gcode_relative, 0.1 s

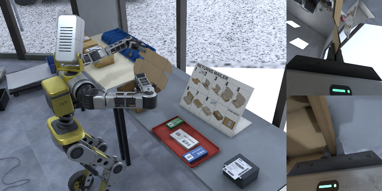R 404 -137 837, 0 0 -100, 0 -100 0, 13. L 601 113 1070, -1 -100 -1, 91 0 -41, 2. Base. Camera -350 -1436 1948, 42 71 -57, 83 -55 -7

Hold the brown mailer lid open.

T1 G91 G1 X1.4 Y-0.3 Z-2.1 A0.0 B2.1 C0.0 S10.1
T2 G91 G1 X-1.2 Y-0.7 Z-4.1 A-0.1 B-0.5 C0.0 S0.0
